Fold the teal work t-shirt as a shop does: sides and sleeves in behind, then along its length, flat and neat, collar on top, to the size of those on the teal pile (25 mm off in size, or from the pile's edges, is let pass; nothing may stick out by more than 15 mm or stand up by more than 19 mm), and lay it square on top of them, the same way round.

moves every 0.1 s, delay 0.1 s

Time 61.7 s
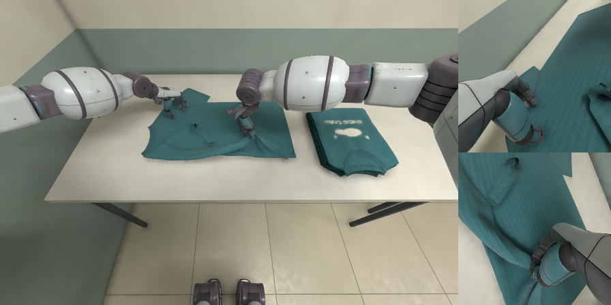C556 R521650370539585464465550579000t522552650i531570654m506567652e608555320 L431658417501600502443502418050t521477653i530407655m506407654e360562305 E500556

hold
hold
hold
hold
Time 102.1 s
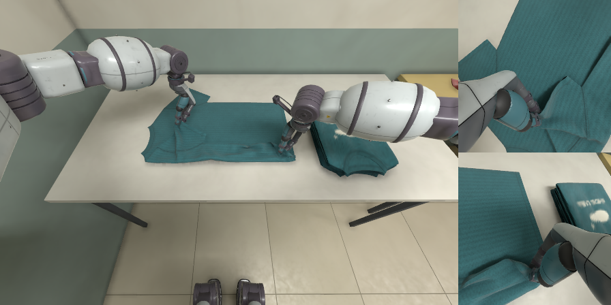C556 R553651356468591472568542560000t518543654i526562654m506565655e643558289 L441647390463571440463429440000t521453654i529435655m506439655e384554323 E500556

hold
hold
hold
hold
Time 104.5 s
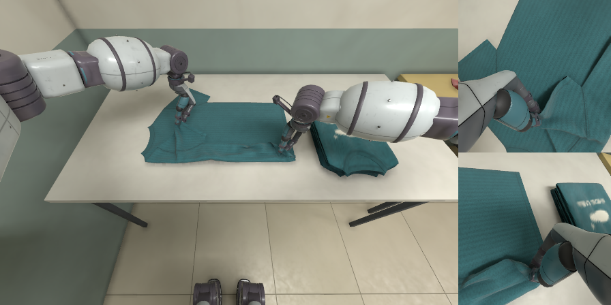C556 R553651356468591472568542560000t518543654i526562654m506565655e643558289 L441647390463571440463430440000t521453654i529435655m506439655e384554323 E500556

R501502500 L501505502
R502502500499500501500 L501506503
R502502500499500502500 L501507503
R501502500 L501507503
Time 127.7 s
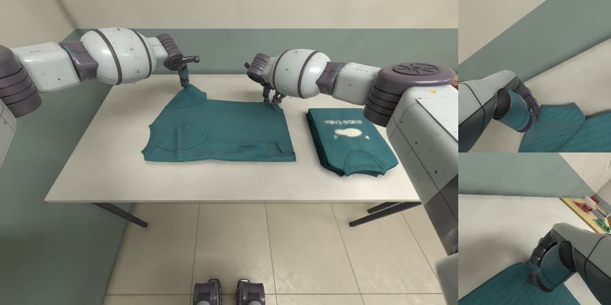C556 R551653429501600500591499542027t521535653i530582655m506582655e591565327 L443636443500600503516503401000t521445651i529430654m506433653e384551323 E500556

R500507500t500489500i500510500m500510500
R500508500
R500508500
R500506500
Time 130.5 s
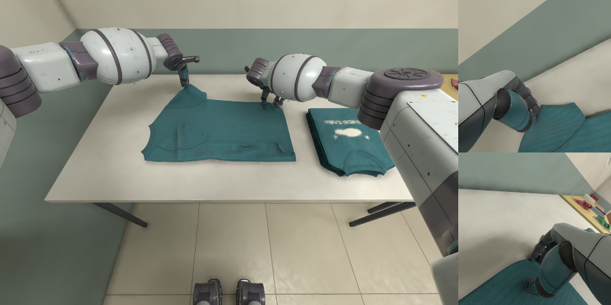C556 R552657429501600500591499541048t521524653i530592655m506592654e589567327 L443636443500600503516503401000t521445651i529430654m506433653e384551324 E500556

hold
hold
hold
hold
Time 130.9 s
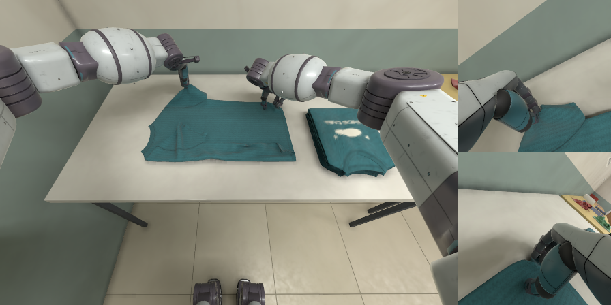C556 R552657429501600500591499541048t521523653i530592655m506592654e589567327 L443636443500600503516503401000t521445651i529430654m506433653e384551324 E500556

hold
hold
Rt501500501
hold
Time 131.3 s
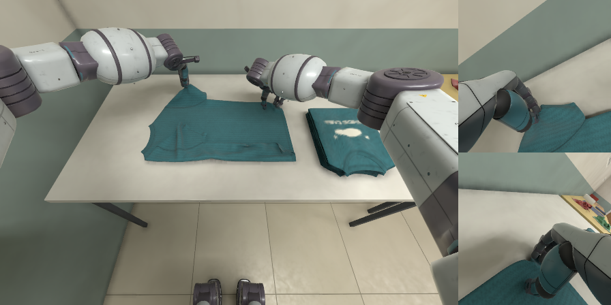C556 R552657429501600500591499541048t521524653i530592655m506592654e589567327 L443636443500600503516503401000t521445651i529430654m506433653e384551324 E500556

hold
hold
hold
hold
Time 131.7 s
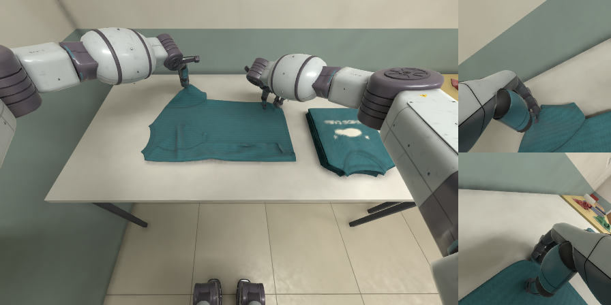C556 R552657429501600500591499541048t521524654i530592655m506592654e589567327 L443636443500600503516503401000t521445651i529430654m506433653e384551324 E500556

hold
Rt501500500
hold
hold
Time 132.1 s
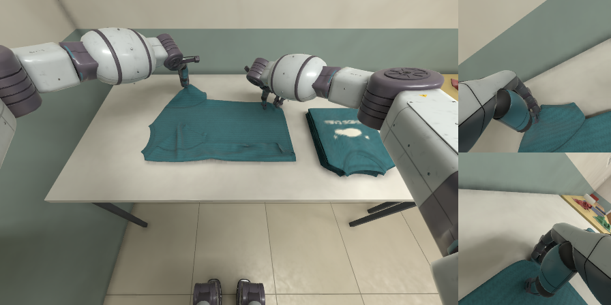C556 R552657429501600500591499541048t521524654i530592655m506592654e589567327 L443636443500600503516503401000t521445651i529430654m506433653e384551324 E500556

Rt501499499
hold
hold
hold
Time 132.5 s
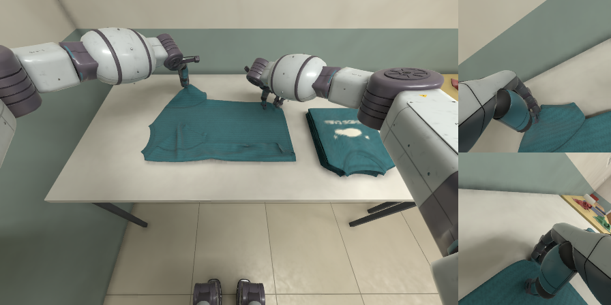C556 R552657429501600500591499541048t521523653i530592655m506592654e589567327 L443636443500600503516503401000t521445651i529430654m506433653e384551324 E500556

hold
Rt501500501
hold
hold
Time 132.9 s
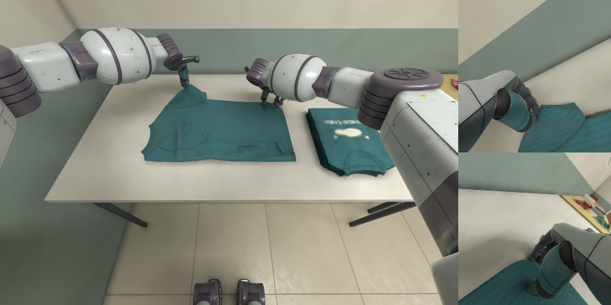C556 R552657429501600500591499541048t521524653i530592655m506592654e589567327 L443636443500600503516503401000t521445651i529430654m506433653e384551324 E500556

hold
hold
Rm499500500
hold
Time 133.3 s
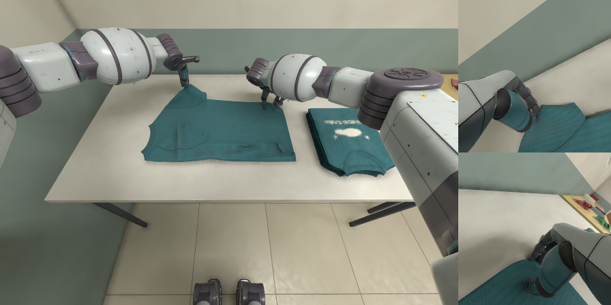C556 R552657429501600500591499541048t521524653i530592655m506592654e589567327 L443636443500600503516503401000t521445651i529430654m506433653e384551324 E500556

hold
hold
hold
R499503499t501502500i500498500m501498500
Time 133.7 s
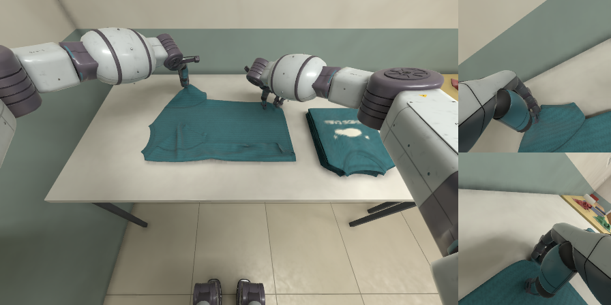C556 R552657429501600500591499541048t521524653i530592655m505592654e589567327 L443636443500600503516503401000t521445651i529430654m506433653e384551324 E500556

R498503499t500504500i500497500m501499500
R497503499t500507499i500494499m501498500
R497503499t500507499i500495499m500498500
R498503499t501506499i500496499m500497500
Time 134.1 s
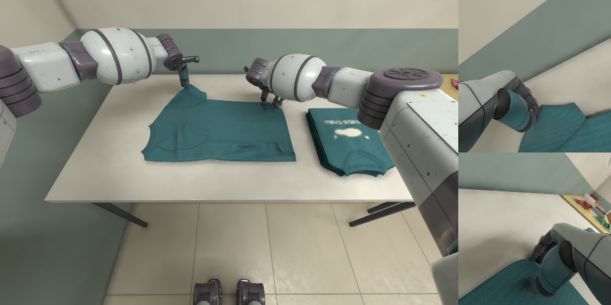C556 R551657429501600500591499541039t521529653i530586654m506590654e589567327 L443636443500600503516503401000t521445651i529430654m506433653e384551324 E500556

R498503499t501505500i500497500
R498503499m500498500
R498503499t501503500i500498500m500498500
R498503499t500504500i500497500m500497500
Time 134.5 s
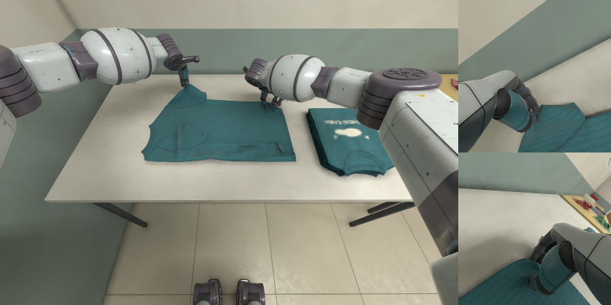C556 R550657429501600500591499541032t521534653i530583654m506587654e588567328 L443636443500600503516503401000t521445651i529430654m506433653e384551324 E500556

R498503499m500497500
R498503499t500503500i500497500m500497500
R498503499t501503500i500497500m500497500
R498503498t501503500i500497500m500497500
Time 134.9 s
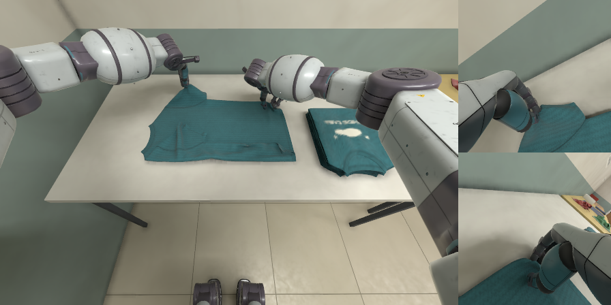C556 R549657428501600500591499541024t521537652i530580654m506584654e588567328 L443636443500600503516503401000t521445651i529430654m506433653e384551324 E500556

R498503498t501503500i500497500m500497500
R498503499t501503500i500497500m500497500
R498503499i500497499
R498502499t500502499i500497499m500497500
